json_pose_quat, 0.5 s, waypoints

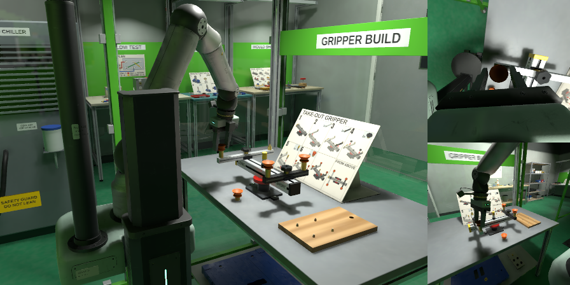R 288 -383 166, 17 5 -98, 27 -96 0, 49. Base. Camera -831 186 518, 87 -42 -26, -44 -90 -1
{"arm": {"position": [0.288, -0.383, 0.166], "rotation": [0.014, -0.986, -0.137, -0.090], "gripper": 0.049}, "base": [0.000, 0.000, 0.000]}

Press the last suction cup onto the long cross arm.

{"arm": {"position": [0.284, -0.384, 0.181], "rotation": [0.014, -0.988, -0.130, -0.088], "gripper": 0.056}}
